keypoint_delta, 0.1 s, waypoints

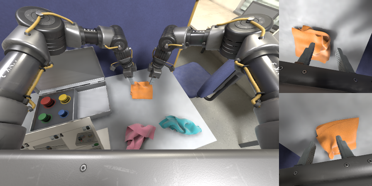R 75 524 459, -21 98 1, -2 0 -100, 53. L -44 524 461, 21 98 0, 2 0 100, 54. Base. Head 0 56. Camera 600, 0 83 56, 100 0 0

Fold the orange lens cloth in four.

R500500500500500495500500504 L501501499499499496499499505 B500500500 E499500
